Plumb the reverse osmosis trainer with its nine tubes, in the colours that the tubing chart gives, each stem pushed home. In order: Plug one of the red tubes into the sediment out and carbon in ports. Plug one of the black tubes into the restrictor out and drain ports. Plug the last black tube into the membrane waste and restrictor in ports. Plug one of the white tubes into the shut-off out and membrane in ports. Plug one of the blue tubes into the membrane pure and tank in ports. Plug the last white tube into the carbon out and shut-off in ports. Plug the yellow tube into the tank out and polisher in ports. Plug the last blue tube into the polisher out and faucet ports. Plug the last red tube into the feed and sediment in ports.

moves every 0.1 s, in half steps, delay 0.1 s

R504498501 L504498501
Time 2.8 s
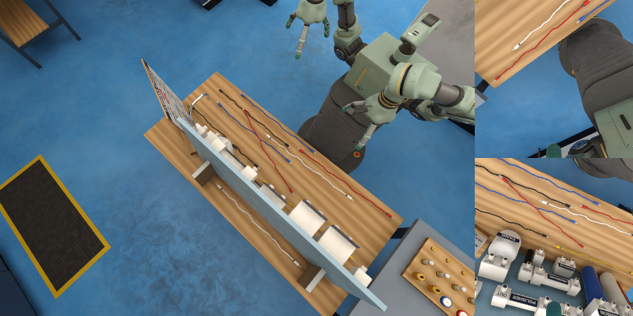C571 R555668421500600500564500423142t500418647i571541647m429541647e589648470 L602686343500600500436500577142t500582647i571459647m429459647e665658342

B503496503
B512487510
B523475519
B531465525
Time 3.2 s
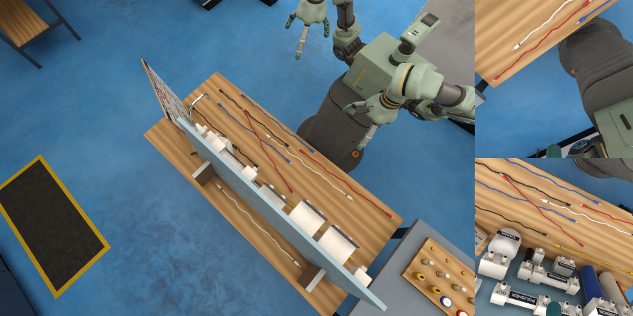C571 R551667419499600500566501425142t500418647i571541647m429541647e581648468 L600686342499600500434499575142t500582647i571459647m429459647e661658343

L479502505 B534461528
B533463527
B527471522
B516482513
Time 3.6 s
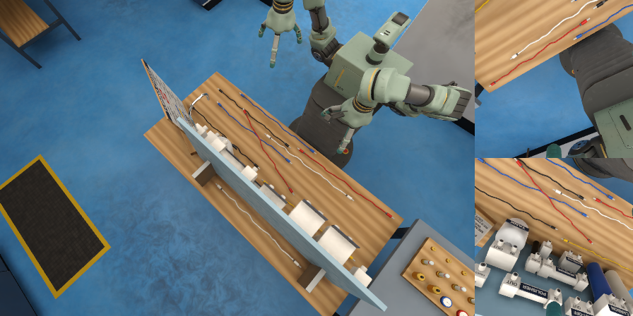C571 R527670413501600500572499430142t500418647i571541647m429541647e559648464 L581687340501600500428501570142t500582647i571459647m429459647e648658346

R530488498
hold
hold
hold
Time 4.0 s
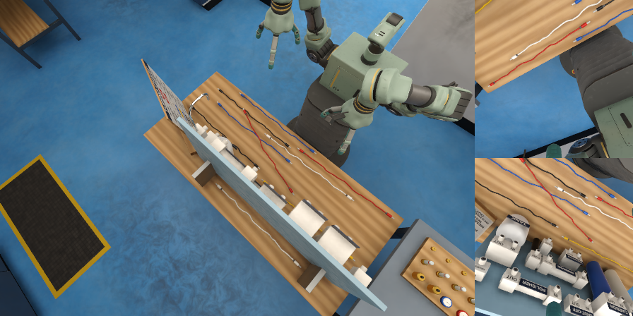C571 R531667412499600500572501431142t500418647i571541647m429541647e558647464 L586685339499600500428499569142t500582647i571459647m429459647e648657346

hold
hold
hold
hold
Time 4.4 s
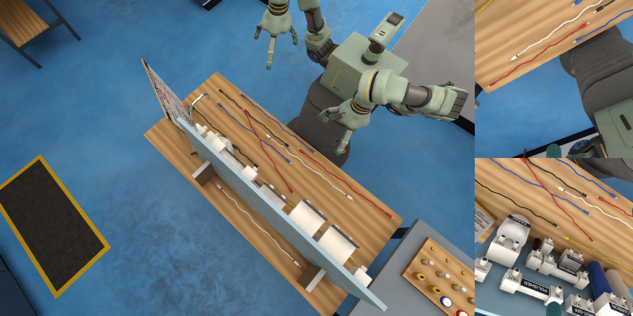C571 R527669412500600500572500431142t500418647i571541647m429541647e557648464 L582687339501600500428500569142t500582647i571459647m429459647e646658346

hold
hold
hold
hold
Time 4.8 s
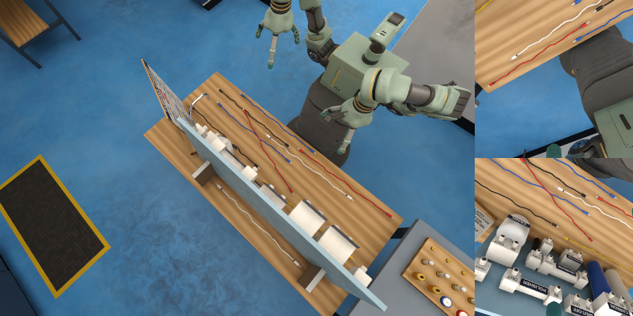C571 R529668412500600500572500431142t500418647i571541647m429541647e557648464 L584686339500600500428500569142t500582647i571459647m429459647e647658346

hold
hold
R506490503e499494496 L506490503e496494499
R506474503e497480494 L506474503e496480499
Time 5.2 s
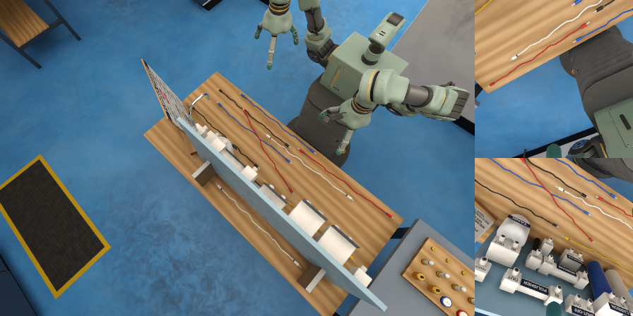C571 R528668412500600500572500431142t500418647i571541647m429541647e557648464 L583686339500600500428500569142t500582647i571459647m429459647e647657346

R504456501e500462492 L504456501e494462500
R501438501e501448490 L501440501e492448506
R501430501e501442493 L501430501e492438509
R501428501e500440494 L501428501e492436509
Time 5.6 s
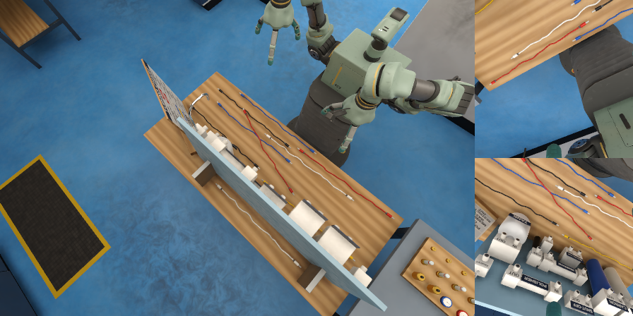C571 R528660412500600500572500431142t500418647i571541647m429541647e558640463 L583678339500600500428500569142t500582647i571459647m429459647e646650347

R503428503e499440496 L503430503e493438504
R503432503e497440494 L504434501e494440500
R503440500e494440494 L504444501e497444492
R503456500e489452497 L503460500e500456486
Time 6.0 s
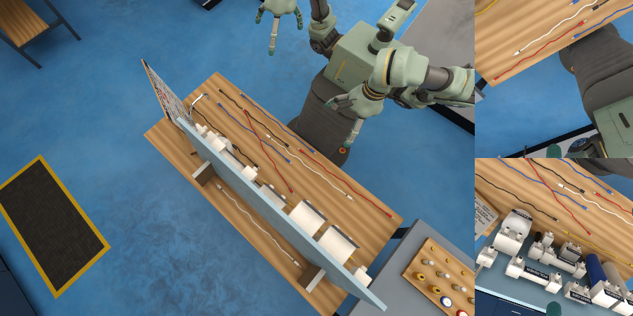C571 R528650412499600499572500431142t500418647i571541647m429541647e558630463 L583668340500600500428500569142t500582647i571459647m429459647e646640347

Re490472496
hold
hold
L503496503
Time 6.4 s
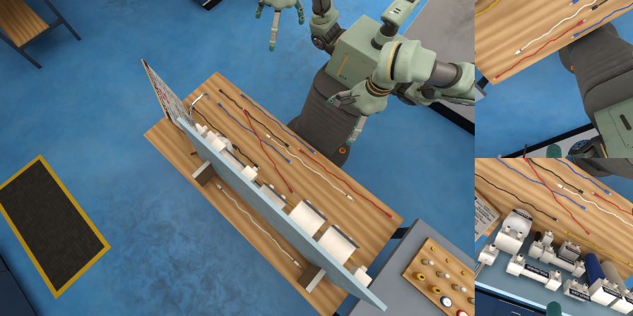C571 R528647412500600500572500431142t500418647i571541647m429541647e557627464 L583665339500600500428500569142t500582647i571459647m429459647e647637345

hold
hold
hold
hold
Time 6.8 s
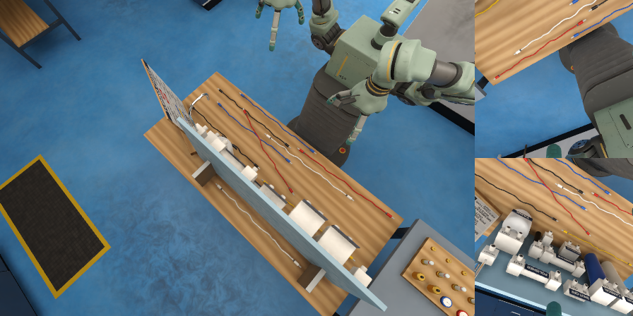C571 R528647412500600500572500431142t500418647i571541647m429541647e557627464 L583665339500600500428500569142t500582647i571459647m429459647e647636346

hold
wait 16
R491538477496484487500t500507500i494496500m506496500 L498538482517482503500t500492500i493504500m507504500
R480576452488470475500t500512500i490494500m510494500 L492580462537464505500t500488500i489506500m511506500
R471614424480462464500t500511500i490494500m510494500 L484618448552450506500t500489500i490506500m510506500
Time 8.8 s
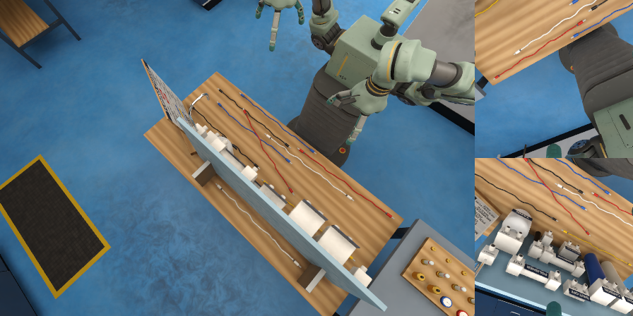C571 R528650411503600499575498434139t500422647i567539647m433539647e551629464 L583667339499600503425497566139t500578647i567461647m433461647e647640340

R472628406473464459500t500509499i491495499m509495499 L472632448560442508500t500491500i491505500m509505500
R483632397467474457500t500506500i491495500m509495500 L467630462561438506500t500494500i490506500m510506500
R497628400465484455500t500505500i490495500m510495500 L467624479559434505500t500495500i490506500m510506500
R513622404463494452500t500506500i490494500m510494500e387626485 L467614496559434502500t500495500i491505500m509505500
